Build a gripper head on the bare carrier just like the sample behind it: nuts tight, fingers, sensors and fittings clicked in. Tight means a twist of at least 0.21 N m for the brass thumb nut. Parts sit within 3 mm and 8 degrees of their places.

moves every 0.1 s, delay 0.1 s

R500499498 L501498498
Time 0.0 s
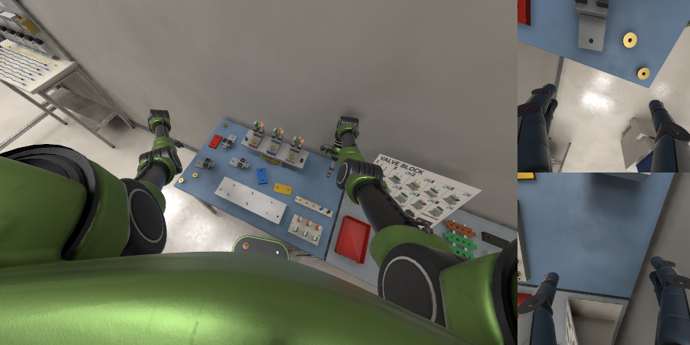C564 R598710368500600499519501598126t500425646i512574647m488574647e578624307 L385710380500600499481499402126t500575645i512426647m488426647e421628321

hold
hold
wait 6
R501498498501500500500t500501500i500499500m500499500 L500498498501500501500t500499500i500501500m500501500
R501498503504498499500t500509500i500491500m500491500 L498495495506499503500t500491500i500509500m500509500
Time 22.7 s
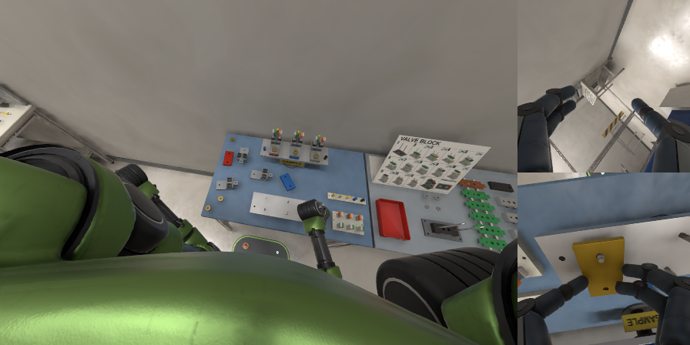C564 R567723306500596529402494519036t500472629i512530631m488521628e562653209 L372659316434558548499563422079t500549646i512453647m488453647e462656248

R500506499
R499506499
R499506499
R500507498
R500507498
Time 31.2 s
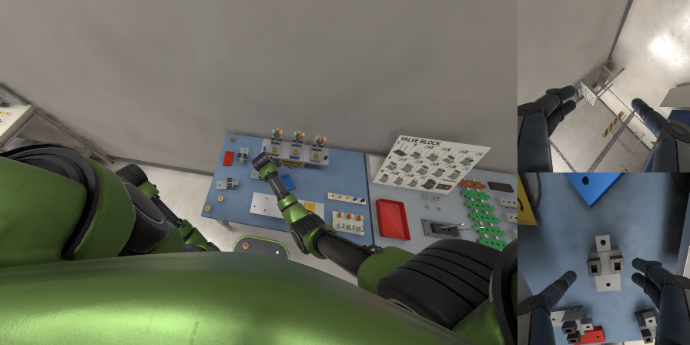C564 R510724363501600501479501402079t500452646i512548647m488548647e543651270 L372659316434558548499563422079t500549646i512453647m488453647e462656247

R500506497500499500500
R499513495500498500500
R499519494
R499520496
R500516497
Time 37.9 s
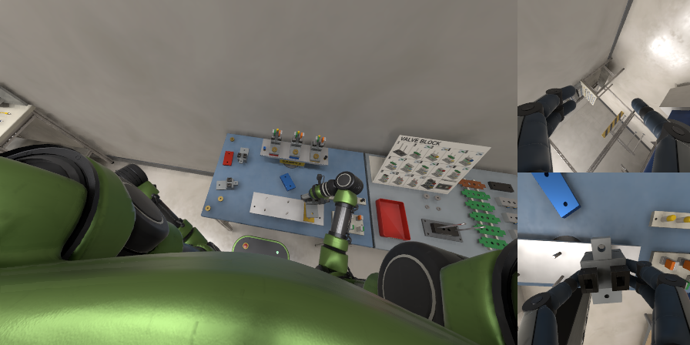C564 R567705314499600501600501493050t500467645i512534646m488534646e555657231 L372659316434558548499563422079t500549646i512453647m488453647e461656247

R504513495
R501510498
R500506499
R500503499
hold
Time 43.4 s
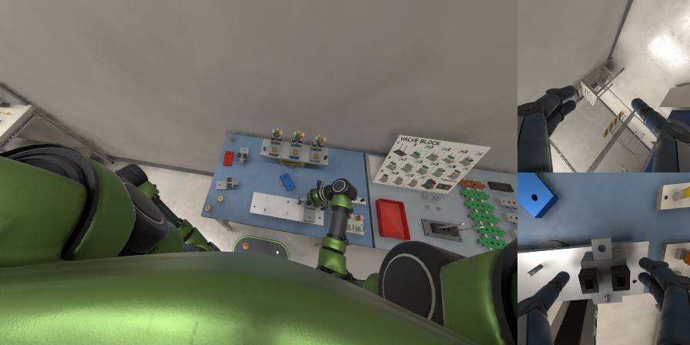C564 R568718312500600496599499483099t500441645i512557647m488557647e555657231 L372659316434558548499563422079t500549646i512453647m488453647e462656247

R491458513501494500500
R480473530501487501500
R471499545501481501500
R468519554501478501500
R468531555501477501500
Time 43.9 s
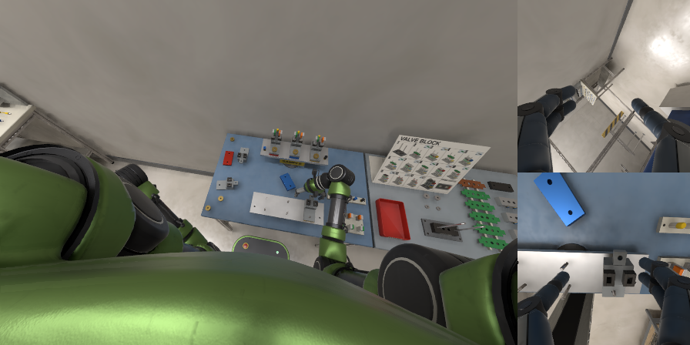C564 R561708324500600498600500499099t500441645i512557647m488557647e558658239 L372659316434558548499563422079t500549646i512453647m488453647e462656248

R468534554502477502500
R469535553502478502500
R472535552502478501500
R477535542502482501500
R483535529502487501500
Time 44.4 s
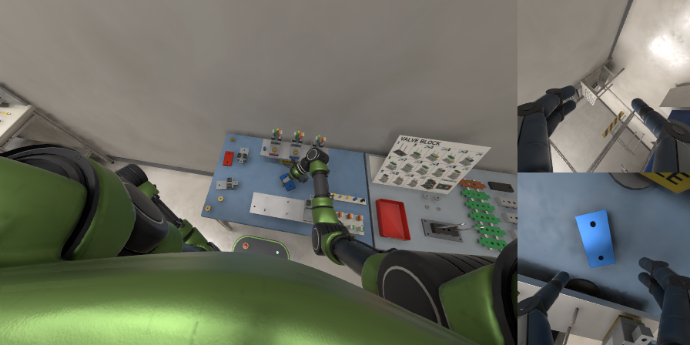C564 R548723347500600499595501532099t500441645i512557647m488557647e560654265 L372659316434558548499563422079t500549646i512453647m488453647e462656247

R490528514
R495519505501497500500
R498509501
R500504499
hold
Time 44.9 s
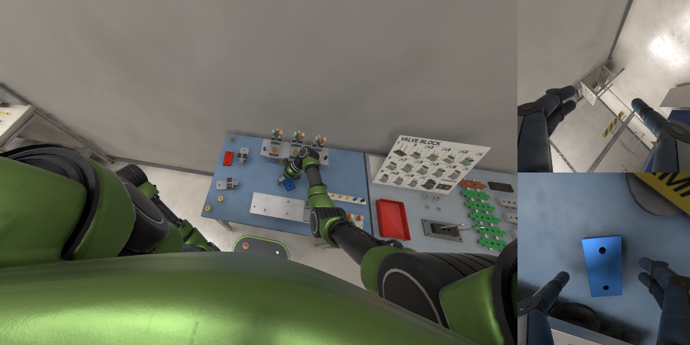C564 R544733353499600500592501540099t500441645i512557647m488557647e559649278 L372659316434558548499563422079t500549646i512453647m488453647e462656247

hold
hold
hold
R501503499t500502500i500499500m500498500
R501507499501501501500t500511500i500490500m500490500
R501510499t500512500i500488500m500488500
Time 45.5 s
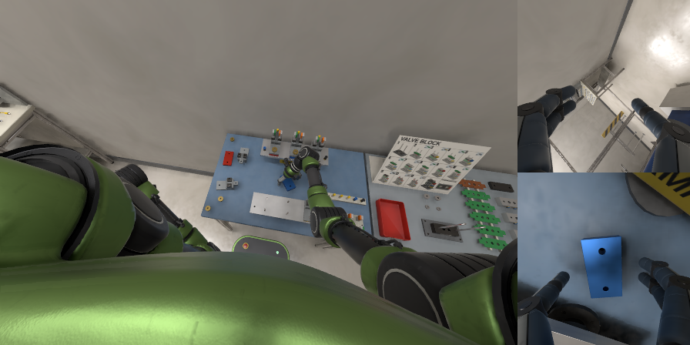C564 R544734353499600500592501540098t500442645i512557647m488557647e559649278 L372659316434558548499563422079t500549646i512453647m488453647e462656247

R501510500t500512500i500488500m500488500
Rt500512500i500488500m500488500
R501503499t500512500i500488500m500488500
Rt500512500i500488500m500488500
Rt500512500i500488500m500488500
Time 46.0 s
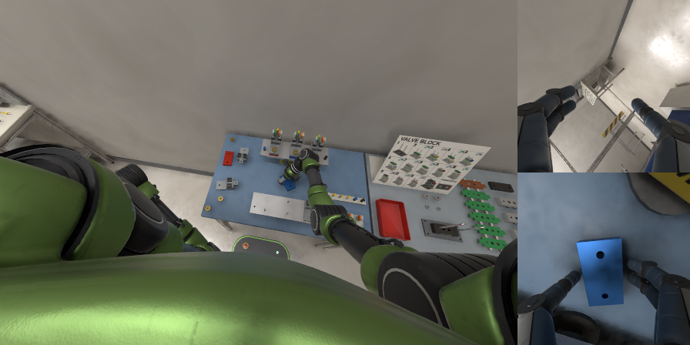C564 R545737353498600501592501539062t500460645i512540647m488539647e559648280 L372659316434558548499563422079t500549646i512453647m488453647e462656247

Rt500501500i500496500m500497500
Rt500506498i500497499m500497499
Rt500516495i500490497m500490497
Rt500525492i500483495m500482495
Rt500523493i500482496m500482496
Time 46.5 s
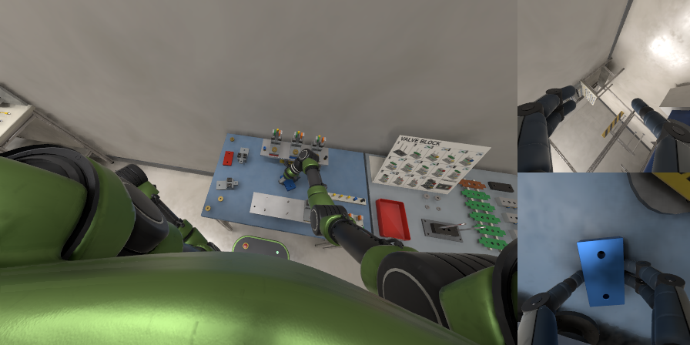C564 R545738353498600501592501539049t500467645i512533646m488533646e559648280 L372659316434558548499563422079t500549646i512453647m488453647e462656247

Rt500524493i500480495m500479495
R498486496500502500500
R494463491500506500500
R489446481500511500500
R486440467500518500500
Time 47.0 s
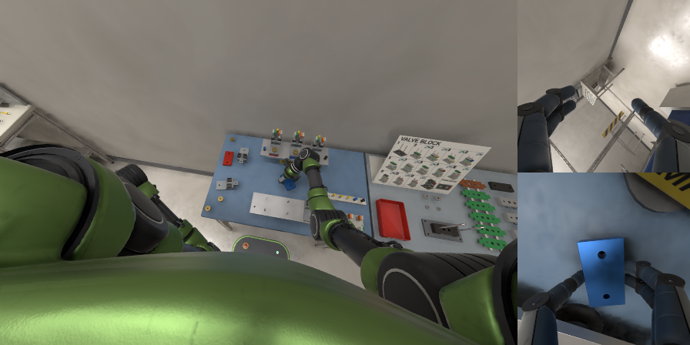C564 R543731351499600501593501536048t500468644i512533646m488533646e559650275 L372659316434558548499563422079t500549646i512453647m488453647e462656247

R487448452500522500500
R491459440500524500500
R496468433499524501500
R499472430499524501500
R501480435499522501500
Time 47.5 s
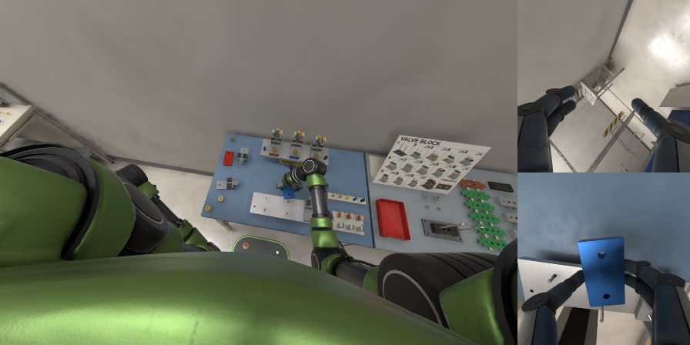C564 R540711329499600501600501503048t500468644i512533646m488533646e558657247 L372659316434558548499563422079t500549646i512453647m488453647e462656247

R501491445500518500500
R501502462500512500500
R500508479
R500510492
R499508498
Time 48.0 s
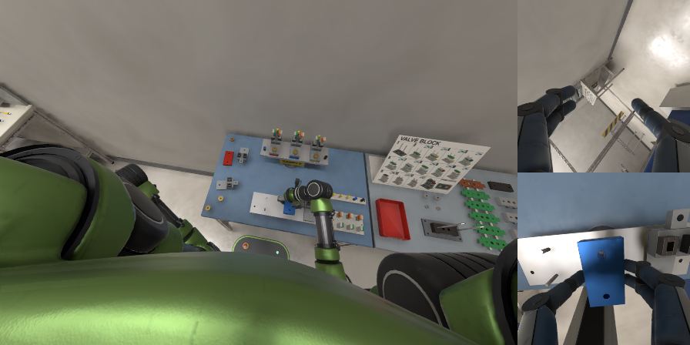C564 R540710311499600501598501483048t500468644i512533646m488533646e558656222 L372659316434558548499563422079t500549646i512453647m488453647e462656248

R499505500
hold
hold
hold
hold
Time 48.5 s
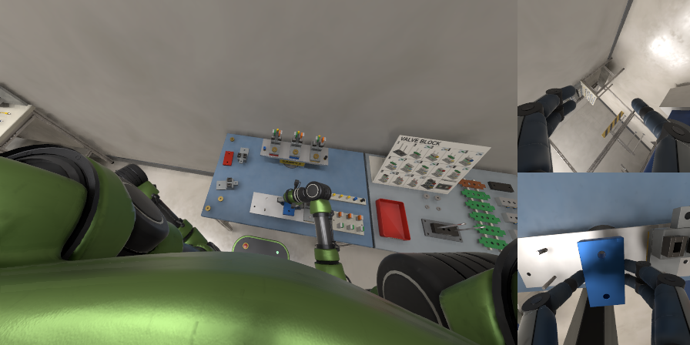C564 R539712311499600501598501483048t500468644i512533646m488533646e558656221 L372659316434558548499563422079t500549646i512453647m488453647e462656247

R500499498500501499500
R499500498499501498500
R499502499
R499504499
R499505499
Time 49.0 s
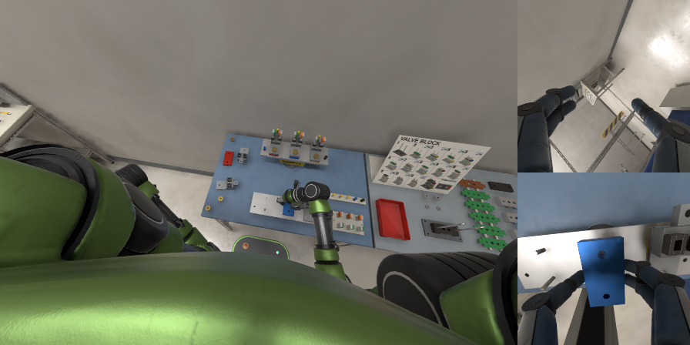C564 R539712311500600500598500482048t500468644i512533646m488533646e559656221 L372659316434558548499563422079t500549646i512453647m488453647e462656247

R499506499
R499506499
R500506499
R500506499
R500506499
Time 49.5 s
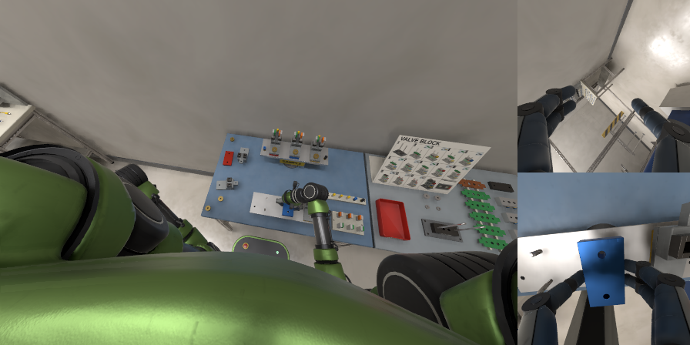C564 R539716311501600500598500482048t500468644i512533646m488533646e559656222 L372659316434558548499563422079t500549646i512453647m488453647e462656248

R499506499
R499505498
R500505498
R500506498
R500507498
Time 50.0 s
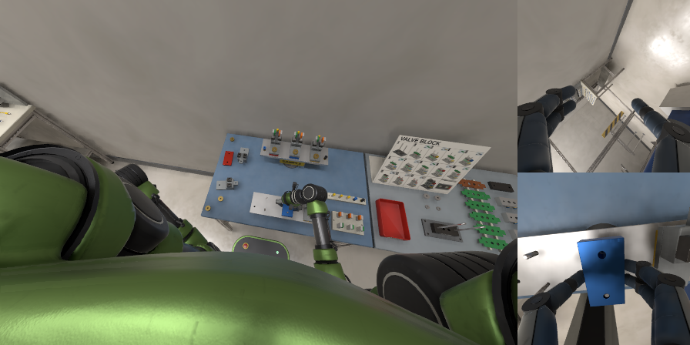C564 R539718311500600500598500482048t500468644i512533646m488533646e559656221 L372659316434558548499563422079t500549646i512453647m488453647e461656247

R500506498
R500506499
R500506499
R500506499
R500505499
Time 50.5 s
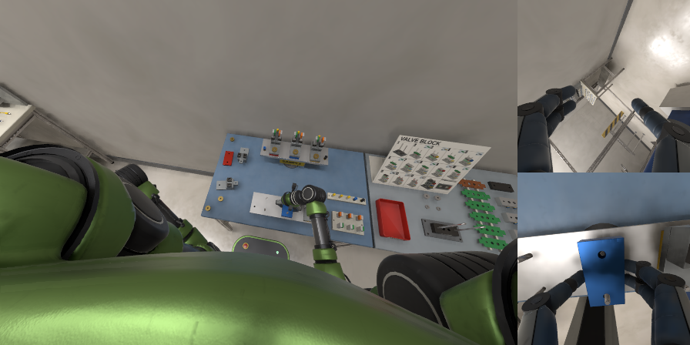C564 R539722311500600500598500482048t500468644i512533646m488533646e559656222 L372659316434558548499563422079t500549646i512453647m488453647e462656247

R499505499
R499506499
R500506499
R500506499
R500506499
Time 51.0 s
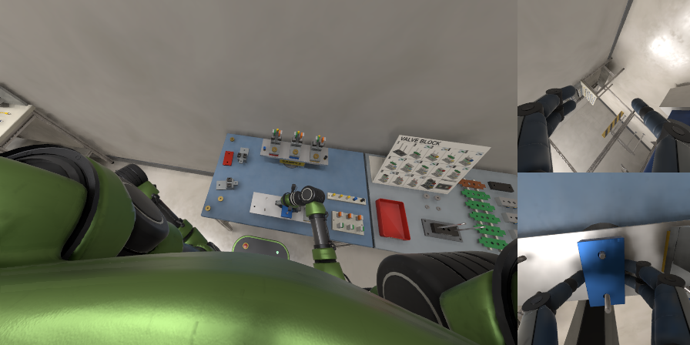C564 R539725311500600500598500482048t500468644i512533646m488533646e558656222 L372659316434558548499563422079t500549646i512453647m488453647e461656247

R500507499
R500499500
hold
hold
hold
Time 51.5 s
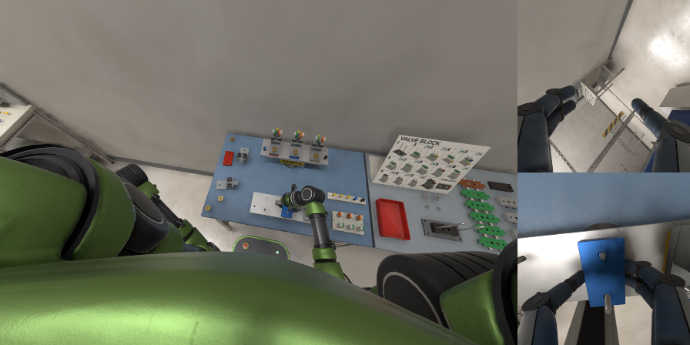C564 R539725311501600500598500482048t500468644i512533646m488533646e559656223 L372659316434558548499563422079t500549646i512453647m488453647e462656248

R500499499
hold
Rt500521495m500480495
R500500499t500510498i500490498m500490498
Rt500500499i500501500m500500501
Rt500499500i500502500m500502500
Rt500498500i500503500m500503500
Rt500497500i500503500m500503499
Rt500492500i500507500m500507500
Rt500492501i500506500m500505500
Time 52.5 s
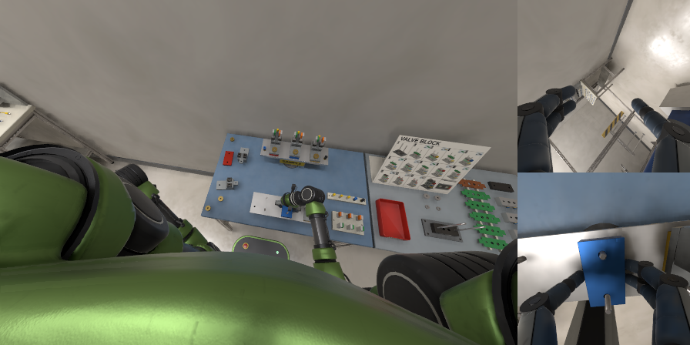C564 R539725311501600500598500482054t500465644i512536646m488537646e559656223 L372659316434558548499563422079t500549646i512453647m488453647e462656248

Ri500504500
hold
R500499499m500501500
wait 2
R501484498
R501459497
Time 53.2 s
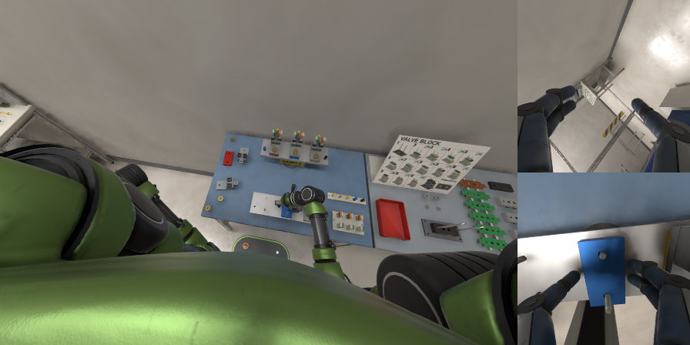C564 R539725311501600500598500482067t500457645i512542646m488542646e559656222 L372659316434558548499563422079t500549646i512453647m488453647e462656248

R502438497
R501428496500501499500
R512431493500506499500
R527438487500512499500
R545451481501518499500
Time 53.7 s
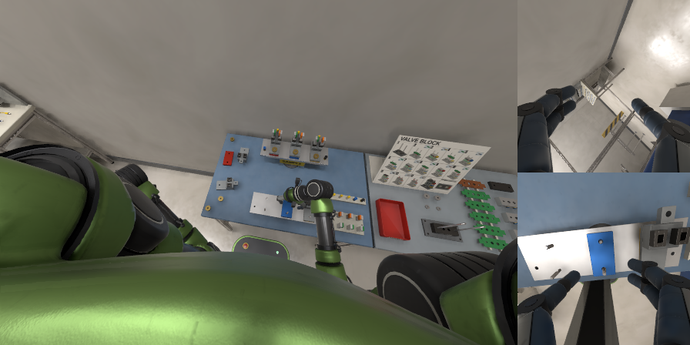C564 R540701310501600501598499480067t500457645i512542646m488542646e559656220 L372659316434558548499563422079t500549646i512453647m488453647e462656248

R557464476501523498500
R564473473501526497500
R567476472501527497500
R569478471502528497500
R570479470502528496500
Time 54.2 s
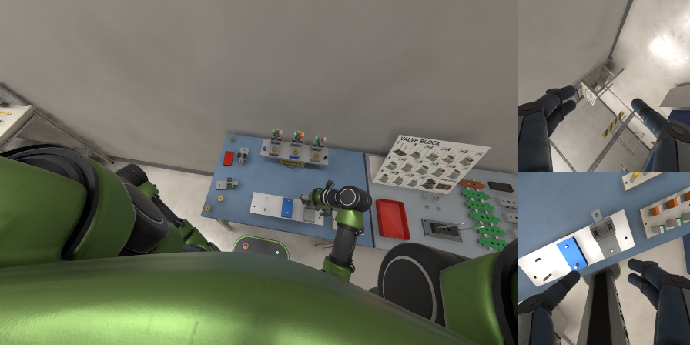C564 R563685300503600502586498449067t500457645i512542646m488542646e548653213 L372659316434558548499563422079t500549646i512453647m488453647e461656248

R569480470502528496500
R568480471502528496500
R568480470502528497500
R568481469502527497500
R568482469503527497500
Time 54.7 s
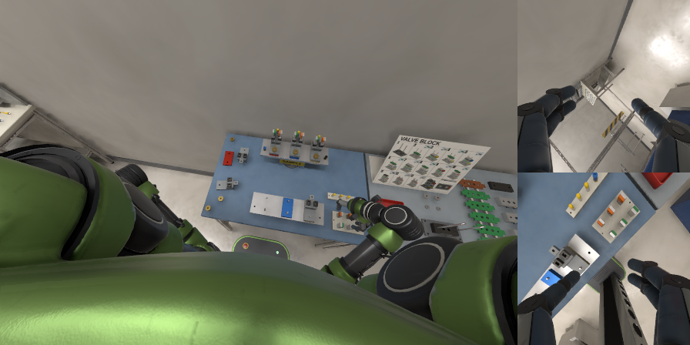C564 R593676288508600504558499419067t500457645i512542646m488542646e537654223 L372659316434558548499563422079t500549646i512453647m488453647e462656248

R568483470503527497500
R569483470503528497500
R569483469503528497500
R570481468504528497500
R570479468504527498500
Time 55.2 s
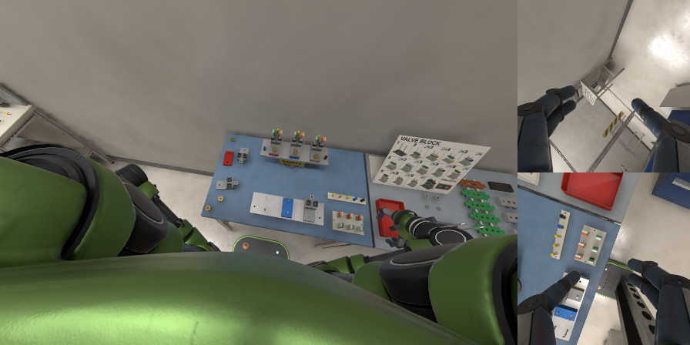C564 R622668275512599505521502402067t500457645i512542646m488542646e547657237 L372659316434558548499563422079t500549646i512453647m488453647e461656248

R564479471504525498500
R553482476503521498500
R538487482502515498500
R524491488501510498500
R512494493
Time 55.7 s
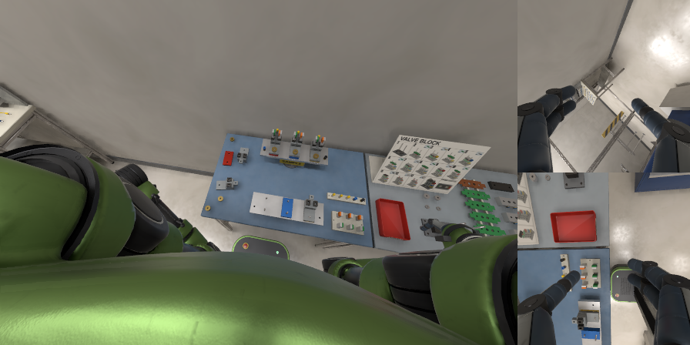C564 R647660264516599506487508401067t500457645i512542646m488542646e566657240 L372659316434558548499563422079t500549646i512453647m488453647e461656248

hold
hold
hold
R500500499
R500502499 L500502499
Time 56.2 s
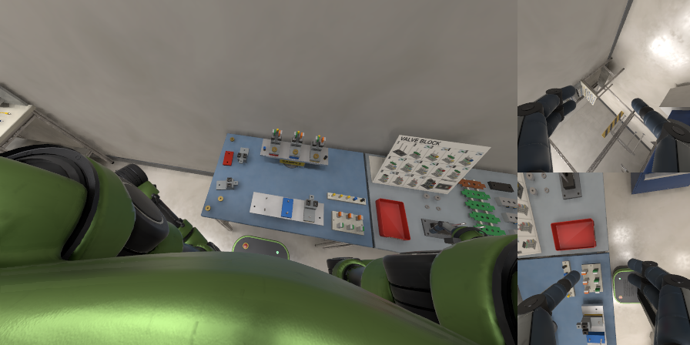C564 R650659262517598505483508402067t500457645i512542646m488542646e569657240 L372659316434558548499563422079t500549646i512453647m488453647e461656248

R500509499501501500500e500509500 L499509499e500509500
R499518499e500518500 L499518499e500518500
R499527499e499525500 L499527499e501525499
R499531500500500500500e497527500 L499531500e502526498
R499530500e498526500 L500530500e502526498
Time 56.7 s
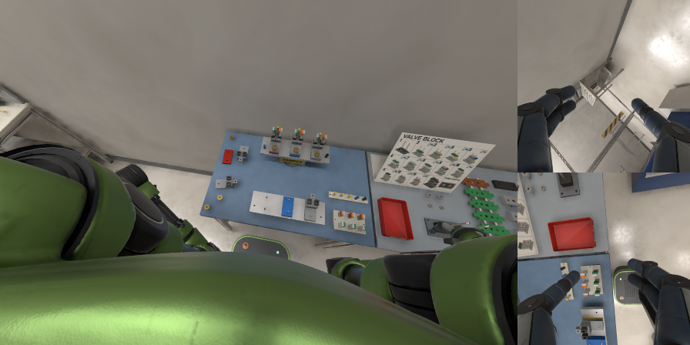C564 R650660262517598506482509402067t500457645i512542646m488542646e568656240 L372660316434558548499563422079t500549646i512453647m488453647e462655247

R499527500e499526500 L500527500e500526499
R499524499e501526500 L500525499e500526500
R500519499e504526500 L499520499e498527503
R500511499e505518500 L499512499e497519503
hold
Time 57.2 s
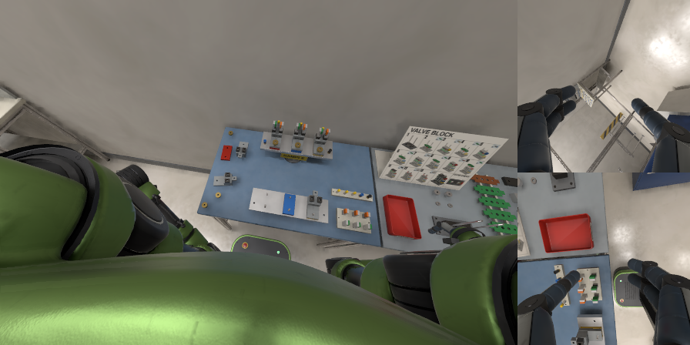C564 R650660262517598505482509402067t500457645i512542646m488542646e568656240 L372659316434558548499563422079t500549646i512453647m488453647e462655247

hold
hold
L517511516504497493500t500504500i500495500m500495500
L534520533508494486500t500506500i500493500m500493500
L545528546512492481500
